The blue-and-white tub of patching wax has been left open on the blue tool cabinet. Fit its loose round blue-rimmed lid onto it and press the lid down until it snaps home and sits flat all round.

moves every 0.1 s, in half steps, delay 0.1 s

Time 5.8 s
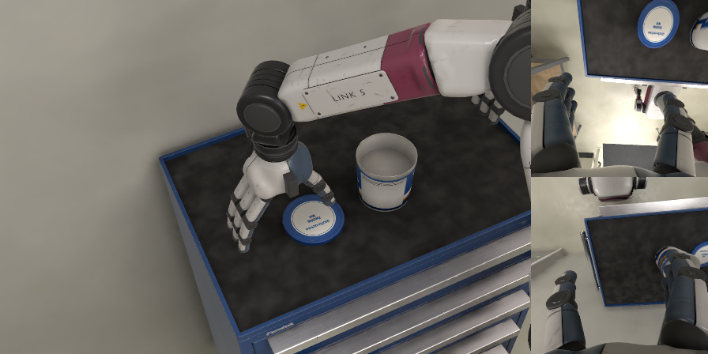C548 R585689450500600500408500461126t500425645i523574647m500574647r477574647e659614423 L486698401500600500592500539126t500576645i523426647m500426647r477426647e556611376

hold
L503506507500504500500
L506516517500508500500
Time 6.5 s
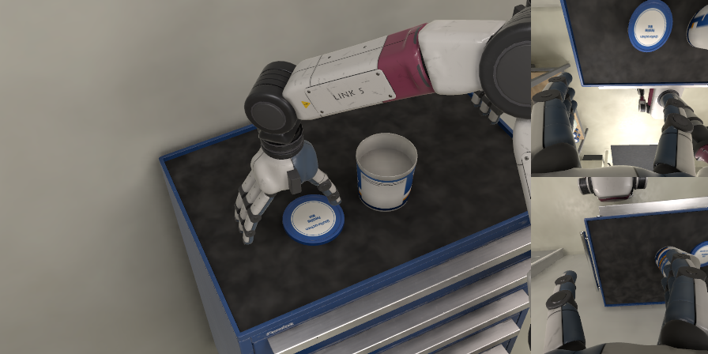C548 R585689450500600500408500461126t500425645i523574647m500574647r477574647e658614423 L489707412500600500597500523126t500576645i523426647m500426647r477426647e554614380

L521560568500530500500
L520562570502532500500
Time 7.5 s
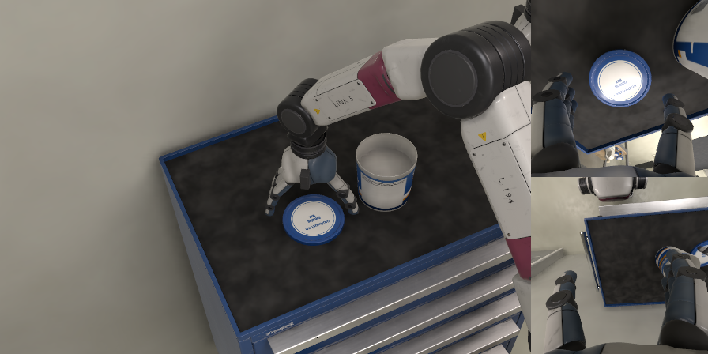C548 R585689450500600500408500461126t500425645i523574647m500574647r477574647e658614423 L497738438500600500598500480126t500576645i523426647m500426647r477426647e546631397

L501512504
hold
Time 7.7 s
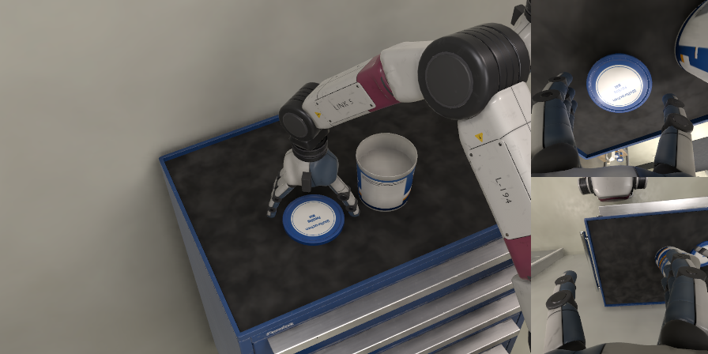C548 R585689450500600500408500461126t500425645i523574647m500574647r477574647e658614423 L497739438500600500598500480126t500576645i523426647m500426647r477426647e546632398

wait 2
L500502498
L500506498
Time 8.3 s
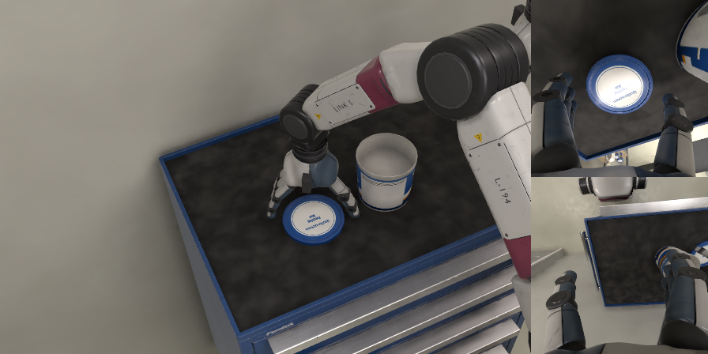C548 R585689450500600500408500461126t500425645i523574647m500574647r477574647e658614423 L497740438500600500598500480126t500576645i523426647m500426647r477426647e545632398

L501510496
L500510498498500500500
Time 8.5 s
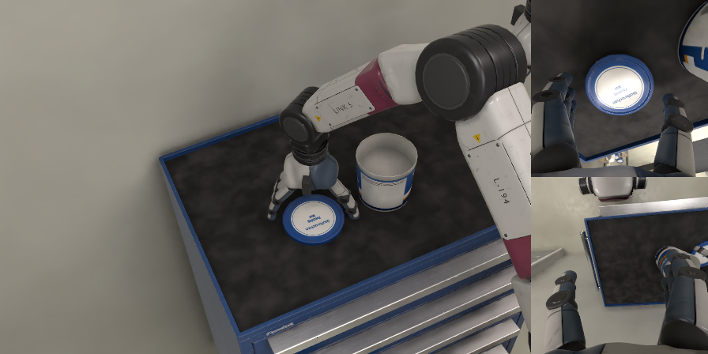C548 R585689450500600500408500461126t500425645i523574647m500574647r477574647e658614423 L497742437500600500598500480126t500576645i523426647m500426647r477426647e545633398

L500510500
L498510500
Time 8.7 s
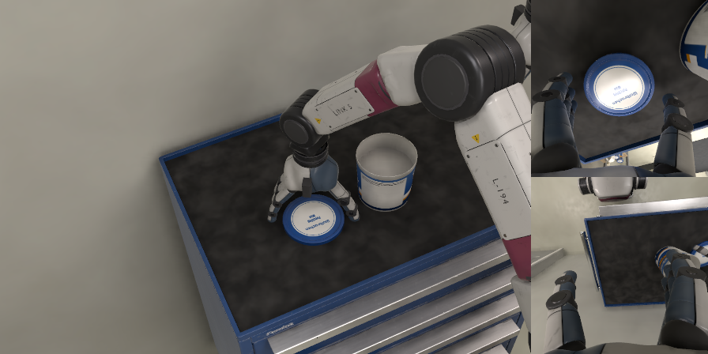C548 R585689450500600500408500461126t500425645i523574647m500574647r477574647e658614423 L498743437500600499598500480126t500576645i523426647m500426647r477426647e545633399

L500510500
L500510500
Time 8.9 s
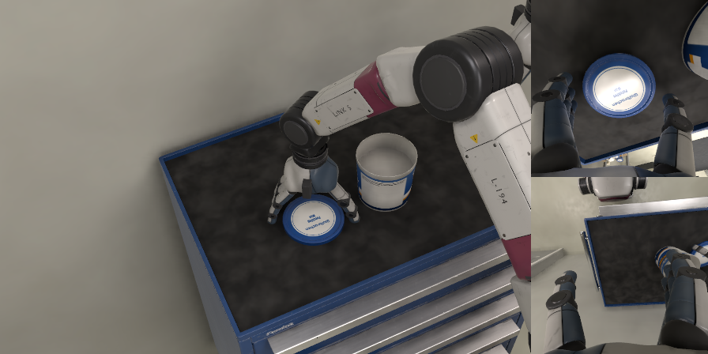C548 R585689450500600500408500461126t500425645i523574647m500574647r477574647e658614423 L497744437500600499598500480126t500576645i523426647m500426647r477426647e544634399

L500510500
L500512500
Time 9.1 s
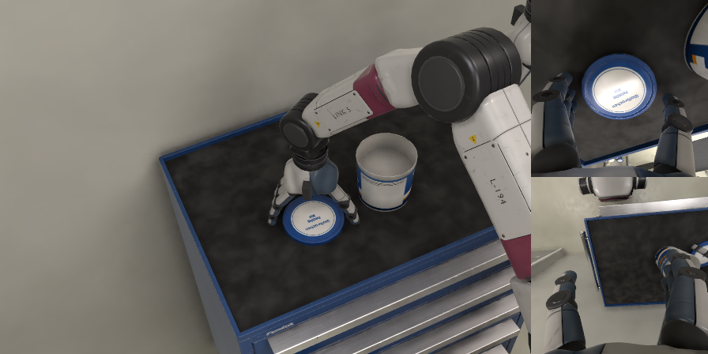C548 R585689450500600500408500461126t500425645i523574647m500574647r477574647e658614423 L497745437500600499598500480126t500576645i523426647m500426647r477426647e544635400

L500512498
L500510498
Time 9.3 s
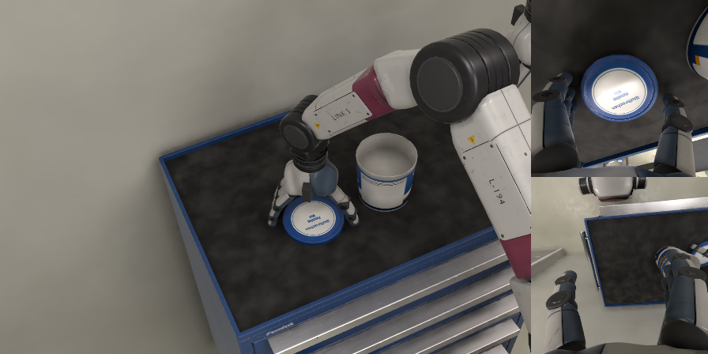C548 R585689450500600500408500461126t500425645i523574647m500574647r477574647e658614423 L497746437500600499598500480126t500576645i523426647m500426647r477426647e544635400

L500500500
hold
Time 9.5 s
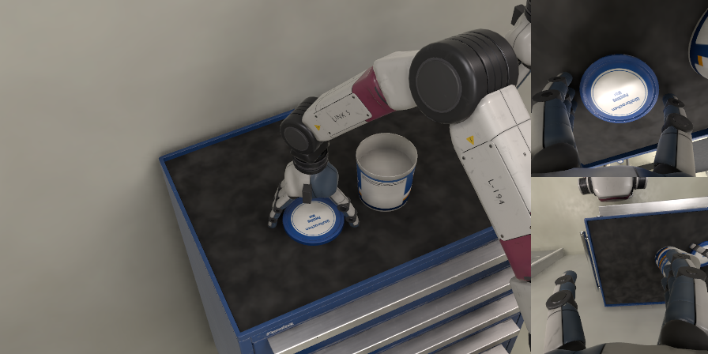C548 R585689450500600500408500461126t500425645i523574647m500574647r477574647e658614423 L497746437500600500598500480126t500576645i523426646m500426646r477426646e544635400

hold
hold
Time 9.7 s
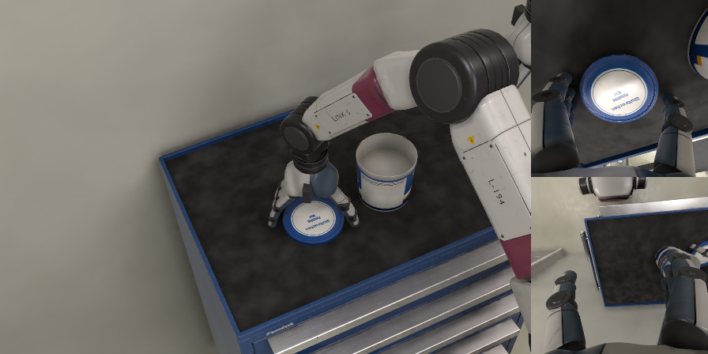C548 R585689450500600500408500461126t500425645i523574647m500574647r477574647e658614423 L497746437500600499598500480126t500576645i523426646m500426646r477426646e544635400

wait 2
Lt500496500i500504500m500504500r500504500
Lt500488500i500512500m500512500r500512500
Lt500488500i500512500m500512500r500512500
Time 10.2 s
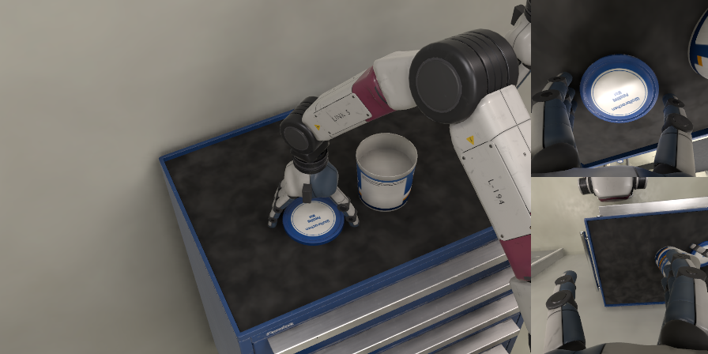C548 R585689450500600500408500461126t500425645i523574647m500574647r477574647e658614423 L497746437500600500598500480124t500572645i523430647m500430647r477430647e544635400

Lt500489500i500512500m500512500r500512500
Lt500491500i500511500m500511500r500510500
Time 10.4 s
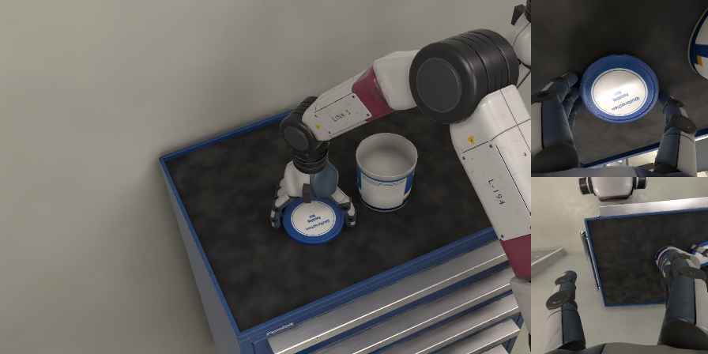C548 R585689450500600500408500461126t500425645i523574647m500574647r477574647e658614423 L497746437500600500598500480112t500566645i523437646m500436646r477438647e544635400

Lt500501501i500500501m500502501r500499500
Lt500497503i500498501m500504502r500498501
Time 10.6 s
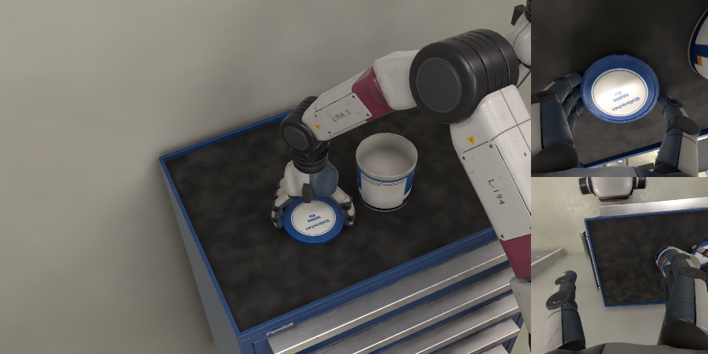C548 R585689450500600500408500461126t500425645i523574647m500574647r477574647e658614423 L497746437500600500598500480111t500566644i523440646m500437646r477441646e544635400

Lt500495503
Lt500491502i500502500m500506501r500505501
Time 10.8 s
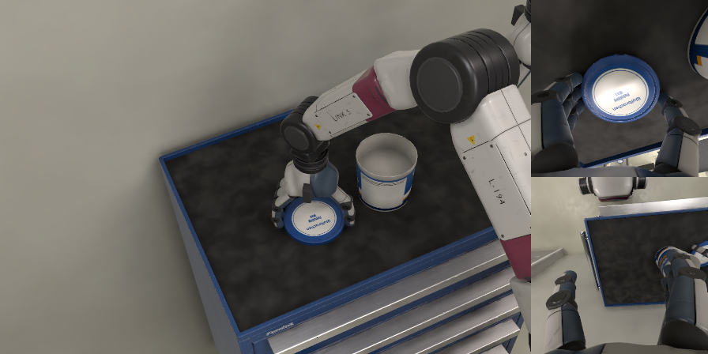C548 R585689450500600500408500461126t500425645i523574647m500574647r477574647e658614423 L497746437500600500598500480112t500567646i523438647m500437647r477438647e544635400

Lt500492501
Lm500507501
L500502500t500494501m500508501r500503500
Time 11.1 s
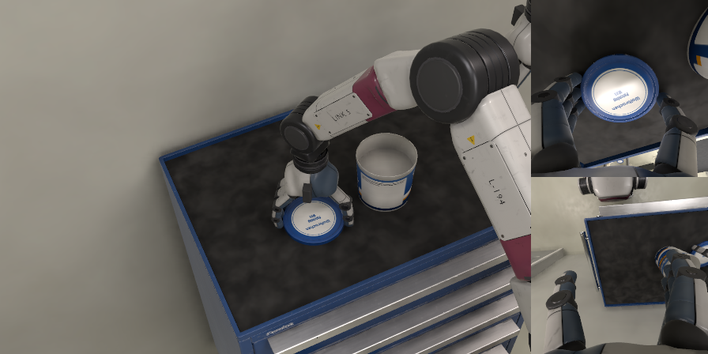C548 R585689450500600500408500461126t500425645i523574647m500574647r477574647e658614423 L497746437500600500598500480112t500566646i523439647m500436646r477440647e544635400

L500496498
L500486498
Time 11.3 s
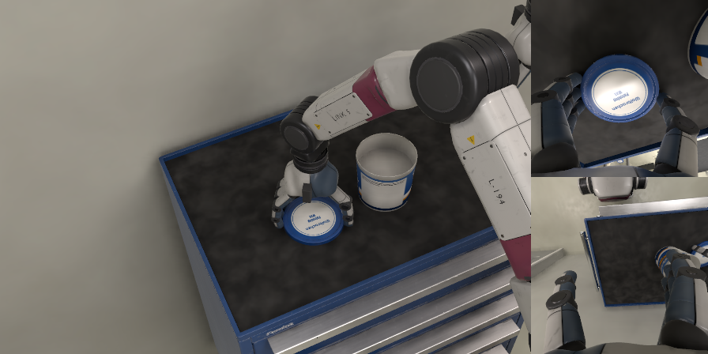C548 R585689450500600500408500461126t500425645i523574647m500574647r477574647e658614423 L497746437500600499598500480111t500566646i523440647m500437646r477440647e544635400

L500468500
L500452500
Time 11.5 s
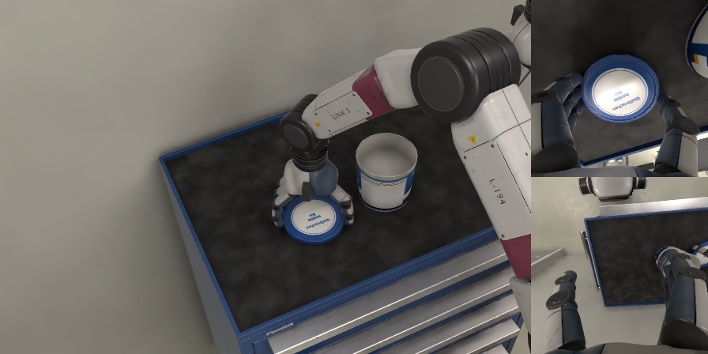C548 R585689450500600500408500461126t500425645i523574647m500574647r477574647e658614423 L497741437500600500598500480111t500566646i523440647m500437646r477440647e545633399

L500434500
L502422500
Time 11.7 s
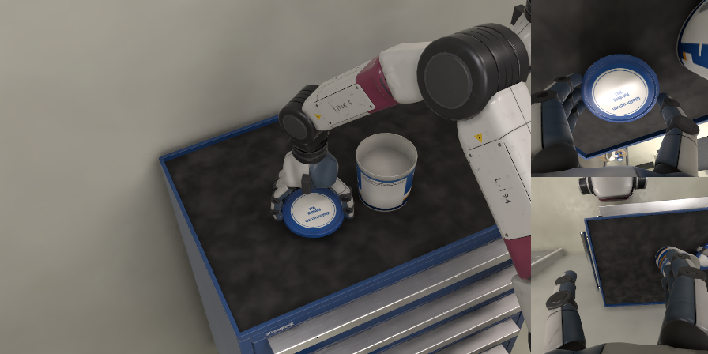C548 R585689450500600500408500461126t500425645i523574647m500574647r477574647e658614423 L497734437500600500598500480111t500566646i523440647m500437646r477440647e547630397

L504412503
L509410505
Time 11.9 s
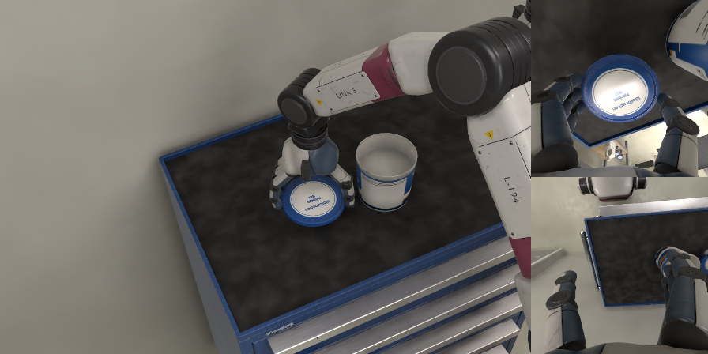C548 R585689450500600500408500461126t500425645i523574647m500574647r477574647e658614423 L498726437500600500598500480111t500566646i523440647m500437646r477440647e549626394

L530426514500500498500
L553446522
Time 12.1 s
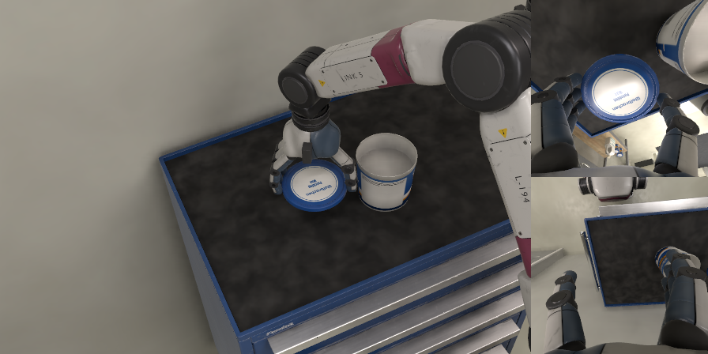C548 R585689450500600500408500461126t500425645i523574647m500574647r477574647e658614423 L502716439500600500598500480106t500564646i523440647m500440647r477441647e553623392

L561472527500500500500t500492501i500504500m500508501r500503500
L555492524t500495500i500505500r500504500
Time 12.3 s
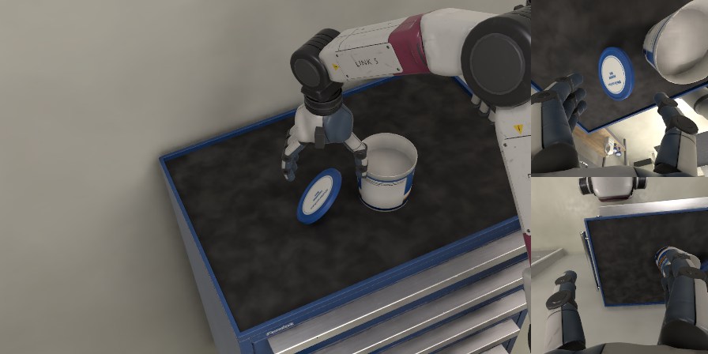C548 R585689450500600500408500461126t500425645i523574647m500574647r477574647e658614423 L509714442500600500598500480098t500560647i523442647m500444647r477443647e558621391

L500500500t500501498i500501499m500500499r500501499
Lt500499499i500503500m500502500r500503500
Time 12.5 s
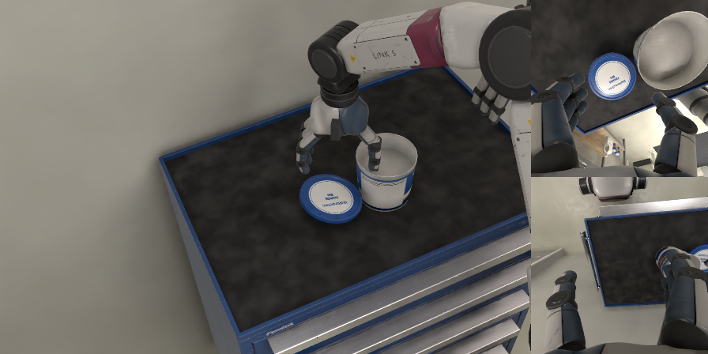C548 R586689450500600500408500461126t500425645i523574647m500574647r477574647e658614423 L507714441500600500598500480097t500559646i523444646m500444647r477444647e560621392

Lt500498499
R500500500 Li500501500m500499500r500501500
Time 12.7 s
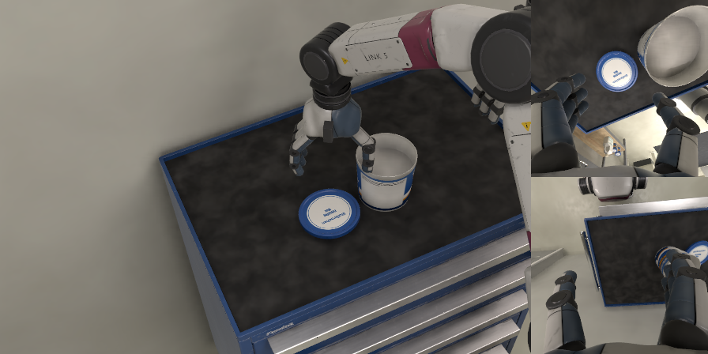C548 R585689450500600500408500461126t500425645i523574647m500574647r477574647e658614423 L507714441500600500598500480095t500558646i523445647m500446647r477445647e558621391

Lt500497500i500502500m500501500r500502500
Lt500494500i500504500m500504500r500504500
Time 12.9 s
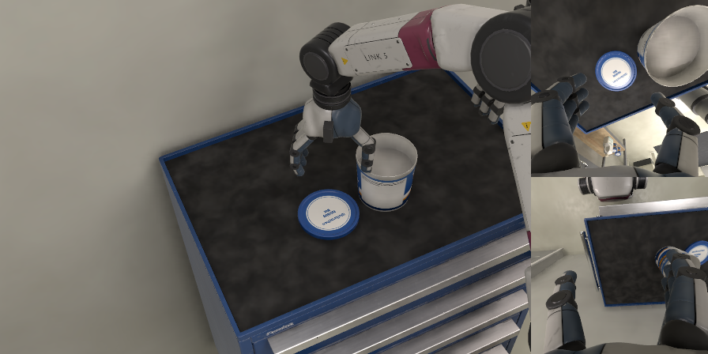C548 R586689450500600500408500461126t500425645i523574647m500574647r477574647e658614423 L507714441500600500598500480094t500557645i523445647m500445647r477446647e558621391

Li500504500r500504500
L498502500t500504500i500495500m500495500r500495500
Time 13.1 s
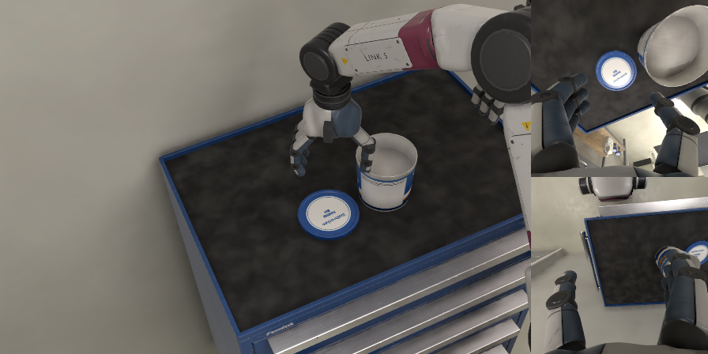C548 R585689450500600500408500461126t500425645i523574647m500574647r477574647e658614423 L507714441500600500598500480087t500553645i523448647m500448647r477449647e558621391

L496508497500504500500t500515499i500486500m500485499r500486500
L491520495500508500500t500521499i500479500m500482500r500479500
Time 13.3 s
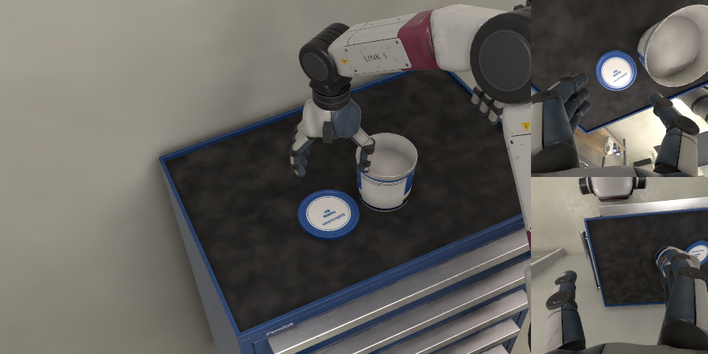C548 R585689450500600500408500461126t500425645i523574647m500574647r477574647e658614423 L506715441500600500598500478105t500562646i523439647m500439647r477439647e558621391

L485538492500512500500
L483552491500514502500t500510500m500492500
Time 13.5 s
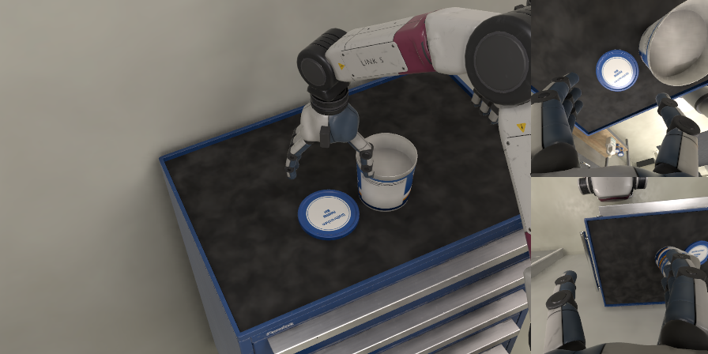C548 R585689450500600500408500461126t500425645i523574647m500574647r477574647e658614423 L505718440500600500597500475123t500571645i523428647m500431647r477429647e555622392

L489568494500510502500t500504500m500495500r500497500
L496580497t500502500i500499500
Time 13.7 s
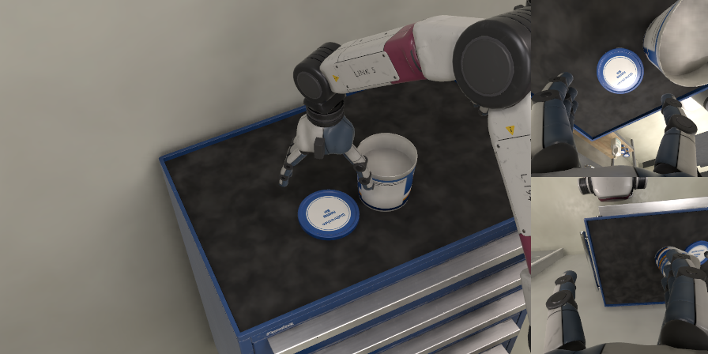C548 R585689450500600500408500461126t500425645i523574647m500574647r477574647e658614423 L504726440500600500596500471126t500575645i523426647m500427647r477426647e553624394

L500574500m500499500
L502558502
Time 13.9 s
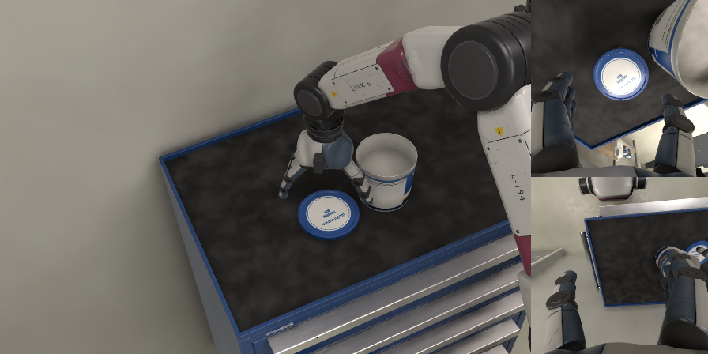C548 R585689450500600500408500461126t500425645i523574647m500574647r477574647e658614423 L504735440500600500596500471126t500575645i523426646m500426647r477426647e550628396

L502538500
L502524500
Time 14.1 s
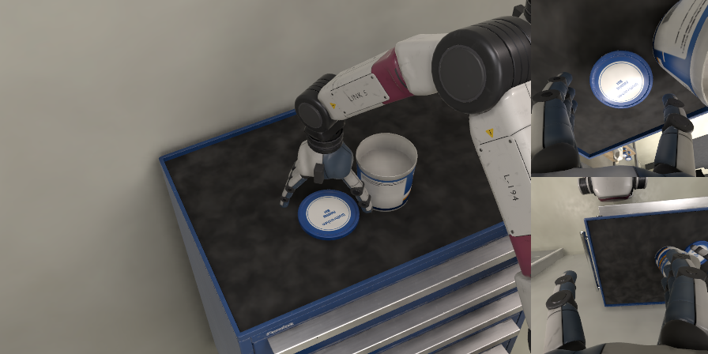C548 R585689450500600500408500461126t500425645i523574647m500574647r477574647e658614423 L504739440500600500596500471126t500576645i523426646m500426647r477426647e549630398

L500510500
L500504500
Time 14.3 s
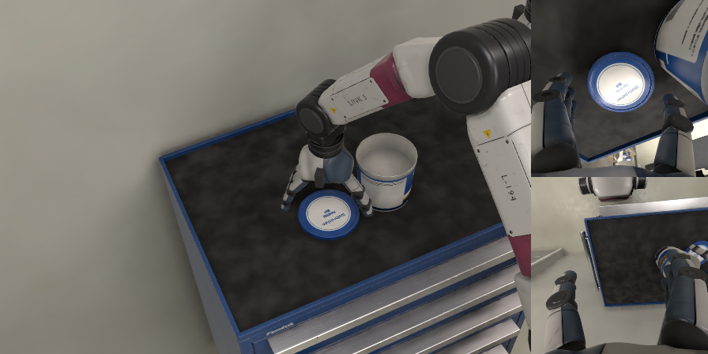C548 R585689450500600500408500461126t500425645i523574647m500574647r477574647e658614423 L504740440499600500596501471126t500576645i523426646m500426647r477426647e549630398

hold
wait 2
L500504500
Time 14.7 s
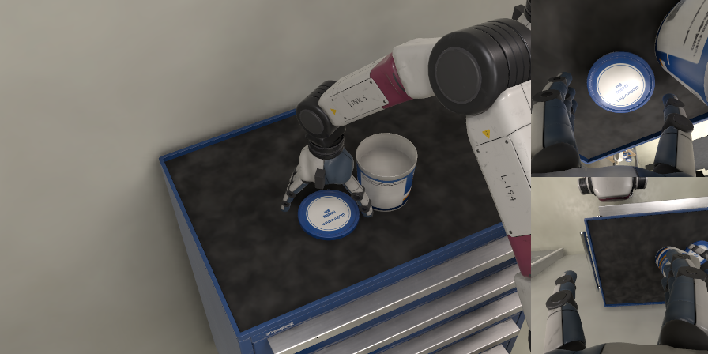C548 R585689450500600500408500461126t500425645i523574647m500574647r477574647e658614423 L504740440499600500596501471126t500576645i523426646m500426647r477426647e549630398

L502508500
L502510500500502498500
